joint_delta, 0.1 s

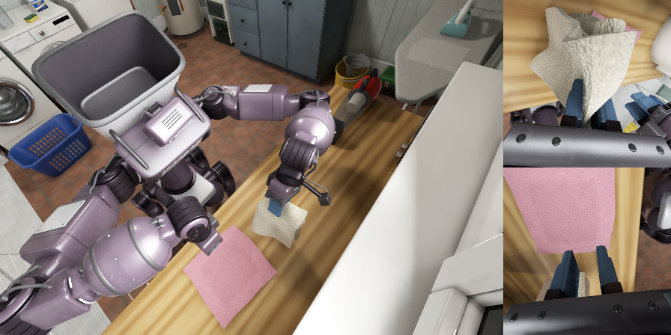R joints 143 80 -80 122 -66 93 -15, 604 -168 176, -1 -1 -100, -100 3 1, 26. L joints 121 57 -51 100 106 -86 75, 699 17 201, -1 -47 -88, 1 -88 47, 14. Torso joints 77. Camera 879 -204 820, -43 37 -82, 76 64 -11

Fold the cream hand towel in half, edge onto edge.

R501500500500500500501500 L448536534533519583480498
